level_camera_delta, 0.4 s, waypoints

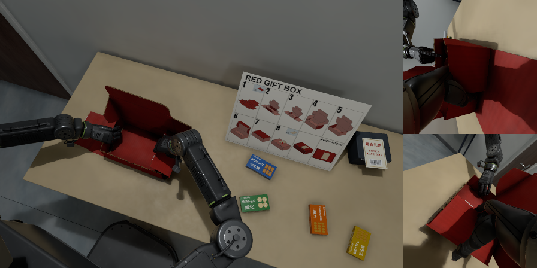R -122 934 313, 8 100 -4, -92 8 39, 61, tips 12 -10 103, 13 89 104, 4 37 63, -9 34 56, -18 33 50. L -340 1005 426, 31 79 53, -86 0 51, 0, tips 12 -34 103, 17 -44 105, 4 -43 105, -10 -42 102, -23 -41 92. Base. Camera 1027, 0 92 39, 100 0 0

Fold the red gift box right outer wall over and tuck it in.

R500501500500500500502t500500500i501504498m501501504r500500503l501500502 L500503501500500500500t504472485i499517492m501508496r500502499l500502499 B500500500
